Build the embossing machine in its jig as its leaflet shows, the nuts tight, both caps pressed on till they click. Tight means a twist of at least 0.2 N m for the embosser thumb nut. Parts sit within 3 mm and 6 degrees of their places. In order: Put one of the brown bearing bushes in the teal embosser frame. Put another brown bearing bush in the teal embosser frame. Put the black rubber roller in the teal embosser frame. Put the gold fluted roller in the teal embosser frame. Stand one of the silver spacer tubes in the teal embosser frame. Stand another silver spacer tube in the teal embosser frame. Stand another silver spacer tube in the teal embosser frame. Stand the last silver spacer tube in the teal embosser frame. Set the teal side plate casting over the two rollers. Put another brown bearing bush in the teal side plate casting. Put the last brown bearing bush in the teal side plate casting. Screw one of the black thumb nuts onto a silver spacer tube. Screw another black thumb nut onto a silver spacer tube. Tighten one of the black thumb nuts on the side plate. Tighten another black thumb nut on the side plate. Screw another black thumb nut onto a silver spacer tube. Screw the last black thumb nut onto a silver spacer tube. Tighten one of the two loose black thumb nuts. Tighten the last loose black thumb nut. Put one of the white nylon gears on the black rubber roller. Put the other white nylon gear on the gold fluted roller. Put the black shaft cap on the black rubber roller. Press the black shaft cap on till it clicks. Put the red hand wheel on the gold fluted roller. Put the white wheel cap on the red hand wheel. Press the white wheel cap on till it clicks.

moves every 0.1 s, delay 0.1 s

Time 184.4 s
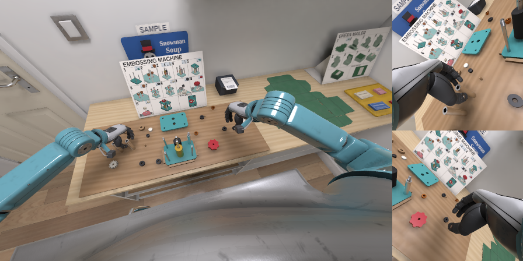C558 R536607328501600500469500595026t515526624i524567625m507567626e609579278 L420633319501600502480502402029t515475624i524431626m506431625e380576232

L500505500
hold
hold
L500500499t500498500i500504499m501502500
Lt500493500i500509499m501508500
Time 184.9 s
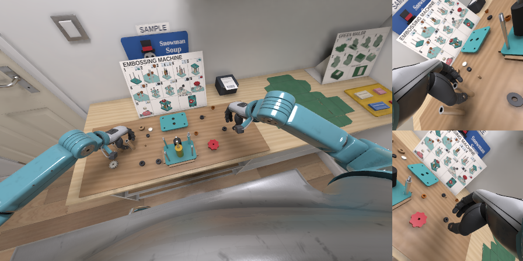C558 R536607328501600500469500595026t515526624i524567625m507567626e609579278 L420634319501600502480502402028t515475624i524431625m506431625e381577232

Lt500489500i500512500m500511500
Lt500495500i500505500m500505500
L500500500500501500500t501492498i499503499m499504498
Lt502479492i498509496m499510495
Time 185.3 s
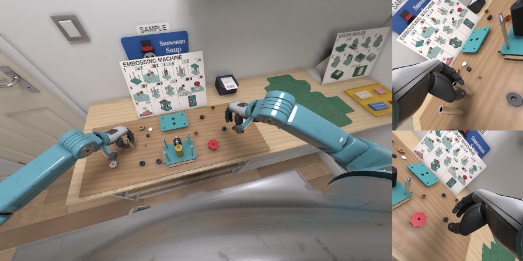C558 R536607328501600500469500595026t515526624i524567625m507567626e609579278 L420634319501600502479502402011t515466624i524440625m506440625e380577231

Lt504468485i497516494m499516493
L500499500t504468484i497517493m499516492
L500494500i497517493
L500488500500499500500t503472486m500515492
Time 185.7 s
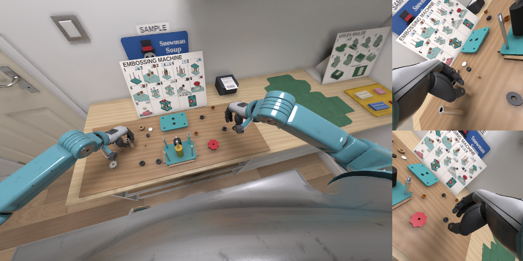C558 R536607328501600500469500595026t515526624i524567625m507567626e609579278 L420633319501600502479502402002t517460622i524443624m504442624e380576231

L501479500t501476489i496515494m501515493
L503471499t500479490i496513495m501513494
L513460499t499481491i496512495m500512494
L524453498499500500500t499484493i498511496m501511495
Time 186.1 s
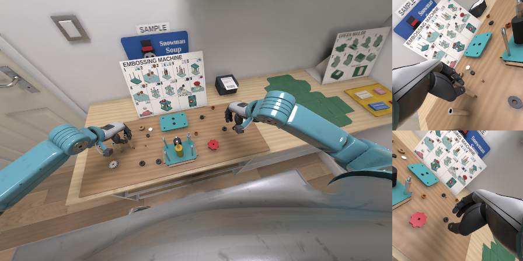C558 R536607328501600500469500595026t515526624i524567625m507567626e609579278 L422622319501600502480503402003t517460622i524442625m504441625e378573233

L536454496t498486494m501510495
L546459494t498487495i498510496
L553465493t498487495i497509496
L557470492t498487495i497508497
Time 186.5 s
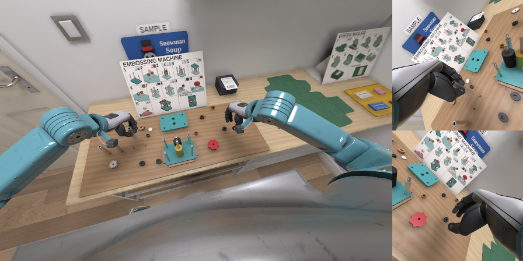C558 R536607328501600500469500595026t515526624i524567625m507567626e609579278 L440605317501600502480502402004t516461623i524443624m505441625e383575244

L559474492m501509496
L559477491500501500500i498507497e537507544
L559478491
L560480492
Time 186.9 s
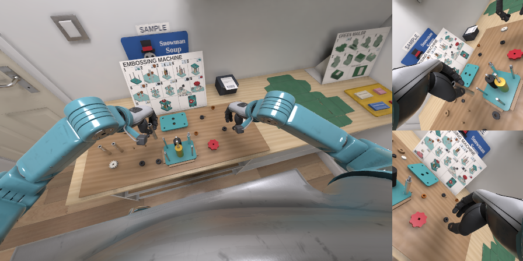C558 R536607328501600500469500595026t515526624i524567625m507567626e609579278 L464595313501600502479502402004t515462623i524443624m505441625e399578261

L563486492t499485494m500511495
L563494491e551496534
L553510492e533488526
L539524494e518491514
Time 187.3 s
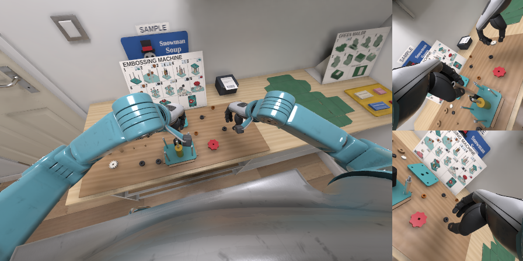C558 R536607328501600500469500595026t515526624i524567625m507567626e609579278 L489592310500600502479502402004t514462623i524444624m505441625e418577276

L521528497e507501502
L508524498
L501514499
hold
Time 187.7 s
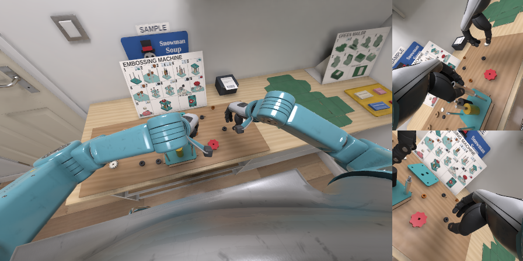C558 R536607328501600500469500595026t515526624i524567625m507567626e609579278 L495602309501600502479502402004t514462623i524444624m505441625e420578276

hold
L500500500m500512494
hold
hold
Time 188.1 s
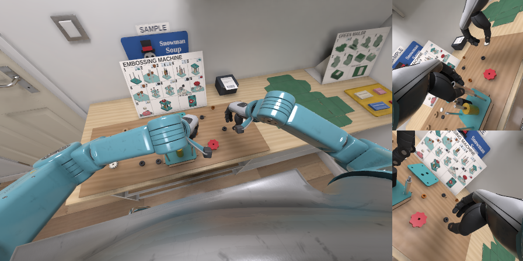C558 R536606328501600500469500595026t515526624i524567625m507567626e609579278 L495602309501600502479502402004t514462623i524444624m505441625e420578275

L500501500
L499504500
L499506500
L499506500
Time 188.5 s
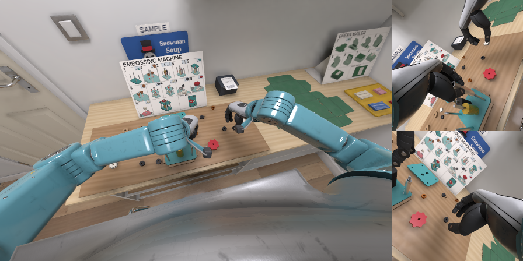C558 R536607328501600500469500595026t515526624i524567625m507567626e609579278 L494603309501600502479502402004t514462623i524444624m505441625e420579275

L499505500
L499505500
L500504500
L501504500
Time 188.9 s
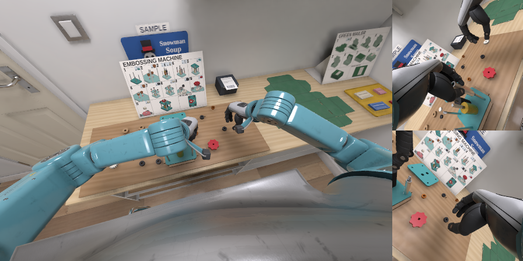C558 R536607328501600500469500595026t515526624i524567625m507567626e609579278 L494605309501600502479502402004t514462623i524444624m505441625e419579274

L501504500
hold
hold
hold
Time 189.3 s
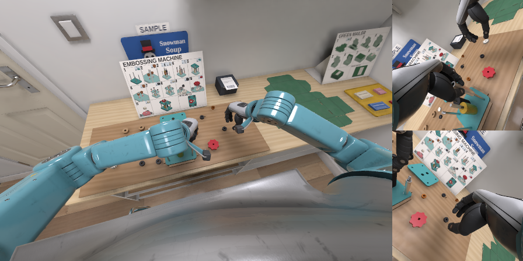C558 R536607328501600500469500595026t515526624i524567625m507567626e609579278 L494606309501600502479502402004t514462623i524444624m505441625e419580273

L500506499t503482492m501510495
L500517499
L500530498
L501540498
L500543498t502481492i498509497m500512495
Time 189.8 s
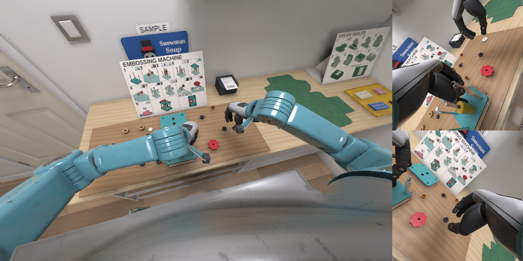C558 R536606328501600500469500595026t515526624i524567625m507567626e609579278 L495615308501600502479502402005t516461623i524443624m506440625e418584269

L500539499
L500530499
L500519500
L500510500
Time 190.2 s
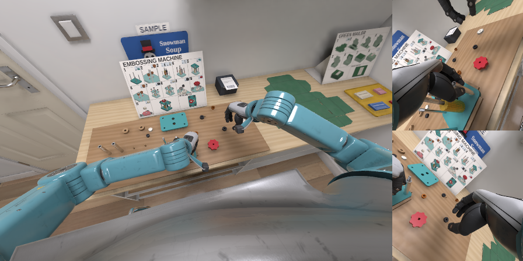C558 R536607328501600500469500595026t515526624i524567625m507567626e609579278 L495629308501600502479502402005t516461623i524443624m506440625e418588265

Lt502482493i498508497m500511495
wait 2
Lt500491497i499504499m500505498
Lt500500499i499500500m500501500
Lt500501500i500499500m500499500
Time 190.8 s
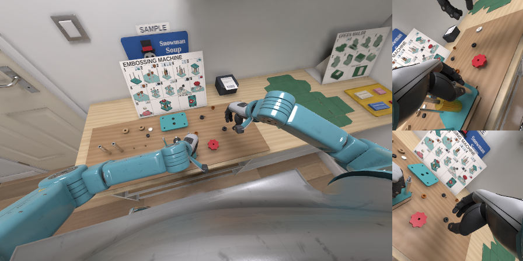C558 R536607328501600500469500595026t515526624i524567625m507567626e609579278 L495631308501600502479502402005t516462623i525443625m506440625e418588264

L500497500t500501500i500498500m500498500
L500486500t500501500i500498500m500498500
L499471500t500502500i500497500m500497500
L496456500t500510500i500491500m500492499e498486515
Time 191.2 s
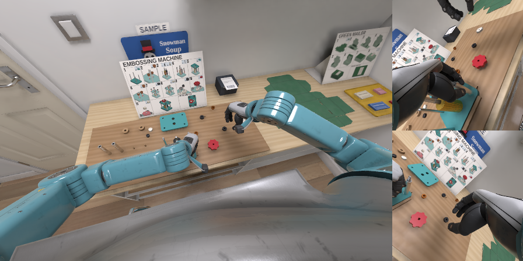C558 R536607328501600500469500595026t515526624i524567625m507567626e609579278 L495627308501600502479502402010t516464623i525440625m506437626e418587266

L490447501500499500500t499510501i500489500e495481517
L476448502500498500500i499493500m500496500e485480512
L461457503500497501500t499504501e472481503
L448473505500497501500e458483490
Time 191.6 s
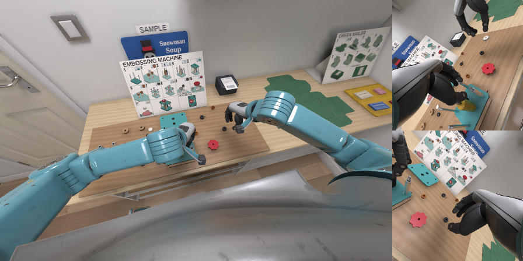C558 R536607328500600500469500595026t515526624i524567625m507567626e609579278 L488607308501600502481503402028t515474624i524430625m506430625e411580270

L440489507499497500500t500501500e450485477
L437503507499497500500e447488466
L437511506500497500500e450488460
L437515505500497500500e455485456
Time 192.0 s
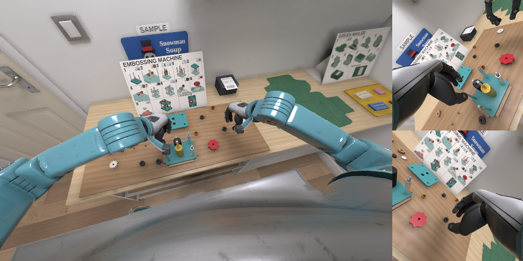C558 R536607328500600500469500595026t515526624i524567625m507567626e609579278 L463603311501600502485502401029t515475624i524430625m506431625e391574258

L437516505500497500500e461482455
L437516505500497500500e466480456
L437516505500497500500e472479460
L437517505500497500500e477478464
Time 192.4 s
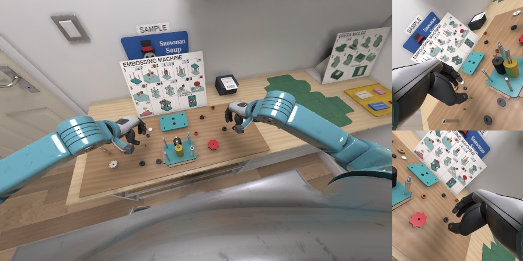C558 R536607328500600500469500595026t515526624i524567625m507567626e609579278 L437610313501600502489502401030t515475624i524430625m506431625e376566240

L439517506500497500500e483479469
L443518506500497500500
L450519505
L467521503
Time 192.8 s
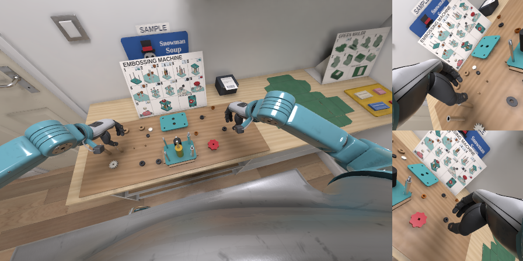C558 R536607328501600500469500595026t515526624i524567625m507567626e609579278 L413617315501600502493502400030t515475624i524430625m506431625e370559229

L484520502
L495513501
L499505500
hold
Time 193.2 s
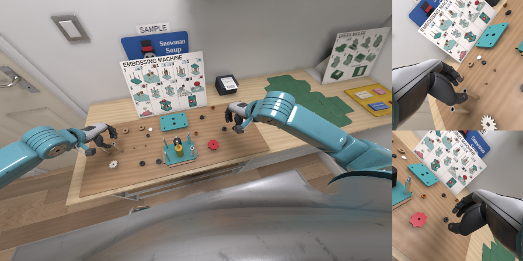C558 R536607328501600500469500595026t515526624i524567625m507567626e609579278 L406624316501600502493502400030t515475624i524430625m506431625e371560228

hold
hold
L501508500
L500517500
L500522499
